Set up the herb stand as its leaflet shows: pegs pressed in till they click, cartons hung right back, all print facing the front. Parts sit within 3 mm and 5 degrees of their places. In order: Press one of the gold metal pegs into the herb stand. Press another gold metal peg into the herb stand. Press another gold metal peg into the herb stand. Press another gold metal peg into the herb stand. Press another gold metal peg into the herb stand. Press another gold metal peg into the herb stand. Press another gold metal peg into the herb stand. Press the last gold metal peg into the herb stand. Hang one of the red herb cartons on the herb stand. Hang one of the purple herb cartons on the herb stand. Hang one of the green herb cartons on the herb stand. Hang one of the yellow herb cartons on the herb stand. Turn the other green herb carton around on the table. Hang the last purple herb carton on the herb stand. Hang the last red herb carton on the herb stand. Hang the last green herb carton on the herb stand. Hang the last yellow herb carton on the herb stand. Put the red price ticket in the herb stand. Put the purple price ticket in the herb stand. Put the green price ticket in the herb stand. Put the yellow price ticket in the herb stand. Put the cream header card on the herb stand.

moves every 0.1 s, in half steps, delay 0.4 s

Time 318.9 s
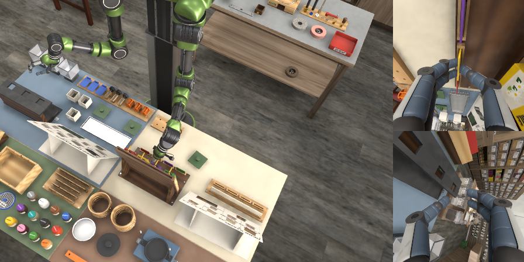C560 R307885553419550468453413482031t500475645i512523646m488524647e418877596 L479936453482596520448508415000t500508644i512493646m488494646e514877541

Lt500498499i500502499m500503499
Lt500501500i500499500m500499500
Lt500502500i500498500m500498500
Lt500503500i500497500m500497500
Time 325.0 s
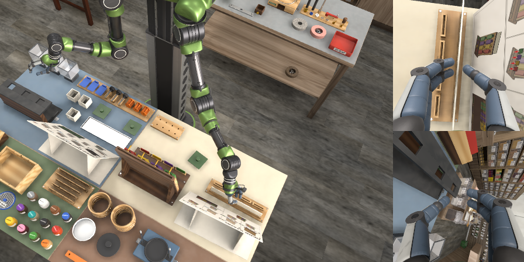C560 R307885553419550468453413482031t500475645i512523646m488524647e418877596 L587926390541588477452499412015t500517645i512484646m488485646e537861496

hold
Lt500497500i500503500m500504500
Lt500496500i500504500
Lt500496500i500504500m500504500
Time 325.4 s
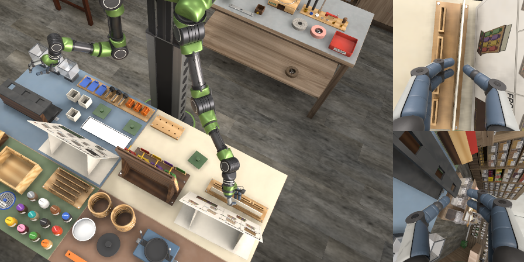C560 R307885553419550468453413482031t500475645i512523646m488524647e418877596 L587932390541588477452500412015t500517645i512484646m488485646e537860494

Lt500496500i500504500m500505500
Lt500496500i500504500
Lt500496500i500504500m500505500
Lt500496500i500504500m500505500
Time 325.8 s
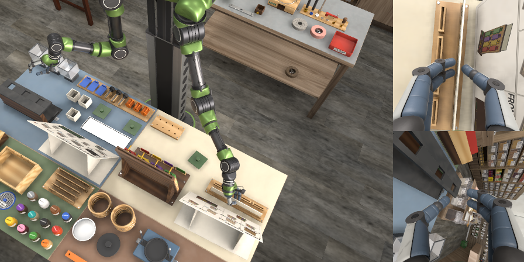C560 R307885553419550468453413482031t500475645i512523646m488524647e418877596 L587932390541588477452499412010t500514645i512487646m488488646e537860494

Lt500501500i500505500m500501500
Lt500499500i500501500m500501500
Lt500494498i500503499m500505498
L500494503t500489495i500505497m500508496
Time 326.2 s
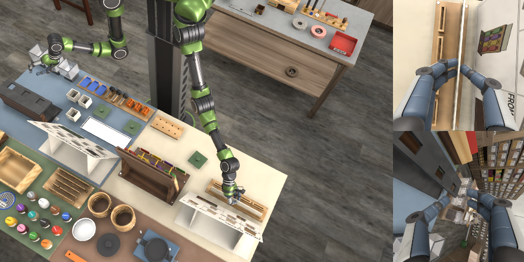C560 R307885553419550468453413482031t500475645i512523646m488524647e418877596 L587932390541588477452499412002t500510645i512491646m488492647e537860494

L500476503t500487493i500508495m500510495
L500454503t500488494i500509496
L497436503m500511496
L494426506
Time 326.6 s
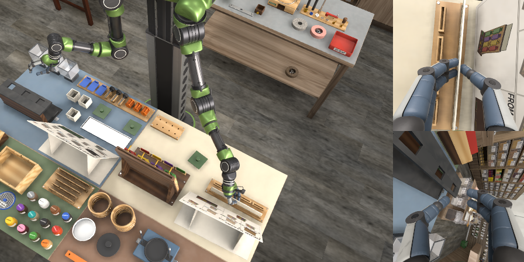C560 R307885553419550468453413482031t500475645i512523646m488524647e418877596 L587932390541588477452499412000t500509645i512492647m488493647e537860494

L486414511
L477402517499498501500
L466386519500496503500
L457374522
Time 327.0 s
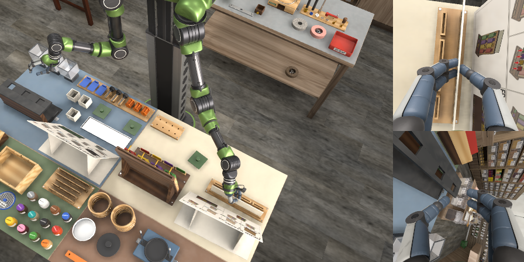C560 R307885553419550468453413482031t500475645i512523646m488524647e418877596 L587926390541588477452499412000t500508644i512492646m488493647e537861496

L447368520501496501500
L439366518501496501500
L432368516
L425370515503496500500
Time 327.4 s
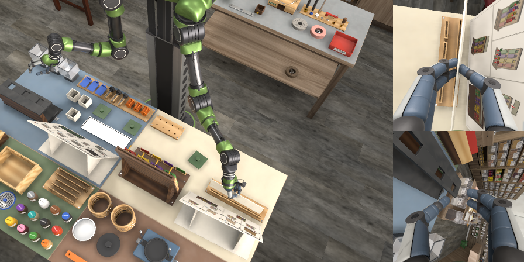C560 R307885553419550468453413482031t500475645i512523646m488524647e418877596 L583910392540589477453499412000t500508644i512492646m488493647e534864499

L419374514
L412380513504498501500
L404386516506498500500
L397394517506498500500
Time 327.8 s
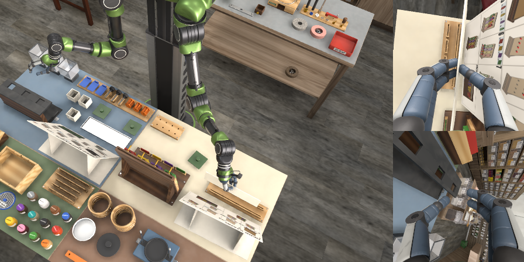C560 R307885553419550468453413482031t500475645i512523646m488524647e418877596 L573890395540589478454498411000t500508644i512492646m488493647e531865501

L388402520507498499500
L382410520509498497500i500510496m500511495
L375422524510500496500
L371432525510500496500
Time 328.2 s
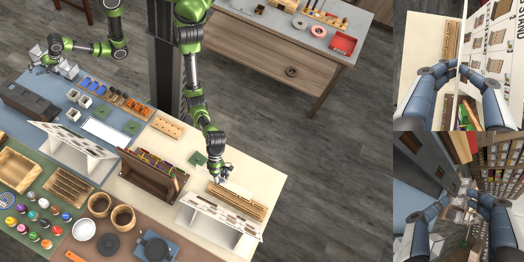C560 R307885553419550468453413482031t500475645i512523646m488524647e418877596 L560871397540589480455500410000t500508644i512492646m488493647e527864497

L365444528509500494500
L362452528510500493500
L358460526510500493500
L357468525510500493500
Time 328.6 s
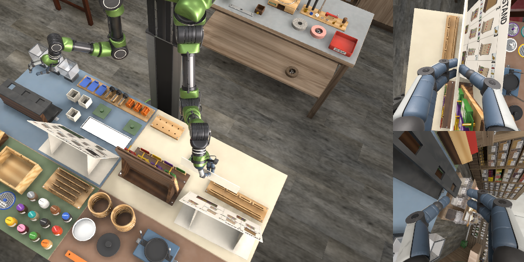C560 R307885553419550468453413482031t500475645i512523646m488524647e418877596 L541858399542589484456505410000t500508644i512493646m488493647e521861491

L357472522510500493500
L357476522510500493500
L355476521509502494500
L355480521509502494500
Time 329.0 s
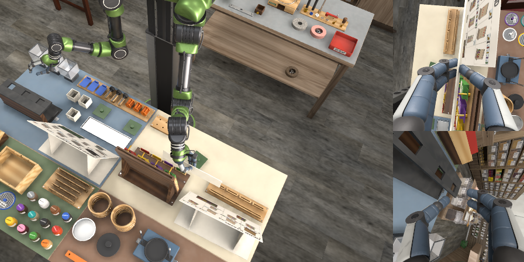C560 R307885553419550468453413482031t500475645i512523646m488524647e418877596 L519850403545589489456511411000t500508644i512493646m488493647e510859488

L355484521507502496500t500490496i500510495
L358492523507500496500
L367504526507500496500
L384520529507500496500
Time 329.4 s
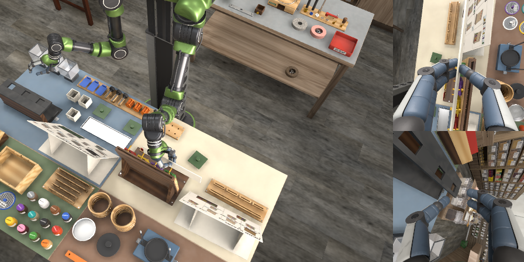C560 R307885553419550468453413482031t500475645i512523646m488524647e418877596 L496847405548587493456517412000t500508644i512493646m488493647e498855485

L419538526506500494500
L453548521
L481542515
L496526507
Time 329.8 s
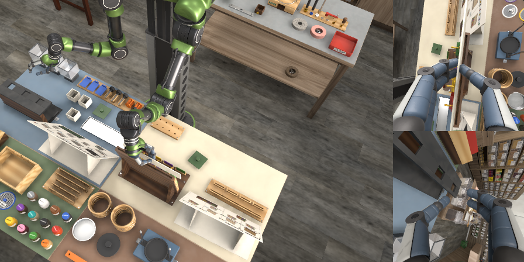C560 R307885553419550468453413482031t500475645i512523646m488524647e418877596 L474846408551586497457522413000t500508645i512493646m488494647e485850484

L501512504
hold
hold
hold
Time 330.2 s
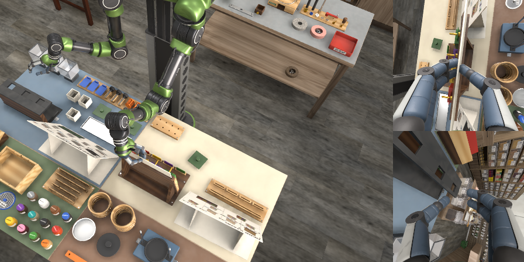C560 R307885553419550468453413482031t500475645i512523646m488524647e418877596 L465852411553585498457525413000t500508645i512493646m488494647e481851487

hold
R501498501
hold
L504498501
L506498500
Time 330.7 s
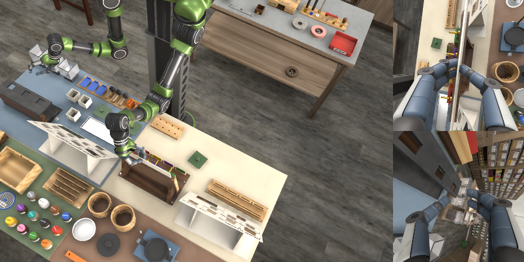C560 R307885553419550468453413482031t500475645i512523646m488524647e418877596 L465854411553585498457525413000t500508645i512493646m488494647e481851488

hold
L504498501
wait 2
L503500503504500499500
L503504503510500499500
L503508500511500500500
L504510501508500500500
L503512503
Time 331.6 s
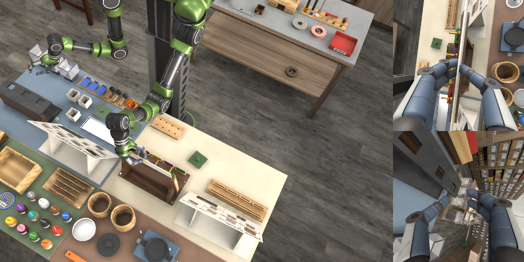C560 R307885553419550468453413482031t500475645i512523646m488524647e418877596 L466853411552585498457525413000t500508645i512493646m488494647e481851488

L504514504
L503514506
L503514503499500501500
L503512503497500503500
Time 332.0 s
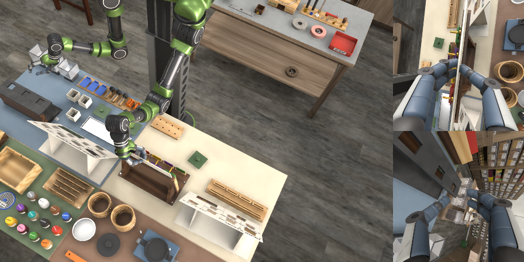C560 R307885553419550468453413482031t500475645i512523646m488524647e418877596 L466855411553585503457529414000t500508645i512493646m488494647e481850487

L503512503
L503510503
hold
hold
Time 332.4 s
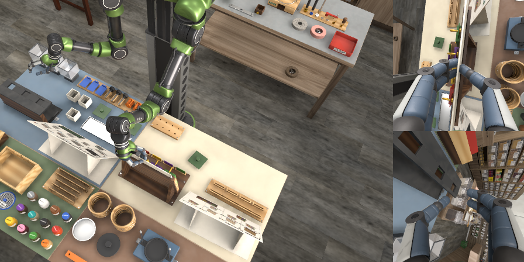C560 R307885553419550468453413482031t500475645i512523646m488524647e418877596 L466857412553585503457530415000t500508645i512493646m488494647e482851488

L503500503
hold
hold
Lt500492497i500507497m500509496
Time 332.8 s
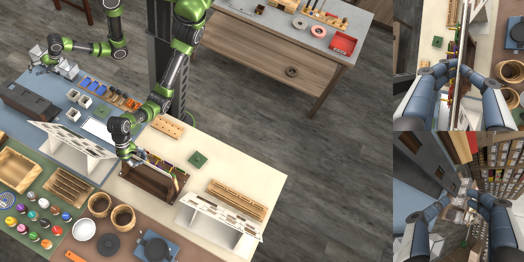C560 R307885553419550468453413482031t500475645i512523646m488524647e418877596 L466859412552585502457528414000t500508645i512493646m488494647e482853489

Lt500497499i500502499m500503499
Lt500501500i500499500m500499500
Lt500502500i500498500m500498500
Lt500503500i500497500m500497500
Lt500504500i500496500m500496500
Lt500507500i500494500m500492500
Lt500505500
hold
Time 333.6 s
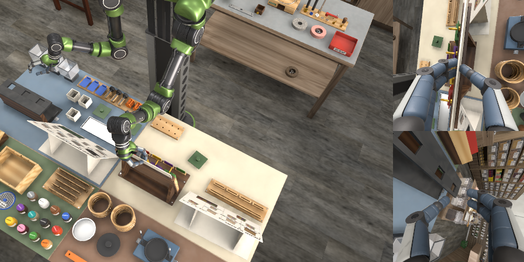C560 R307885553419550468453413482031t500475645i512523646m488524647e418877596 L466859412552585502457528414001t500510645i512491646m488492647e482853489

hold
L501498501
L500486500
L499470496
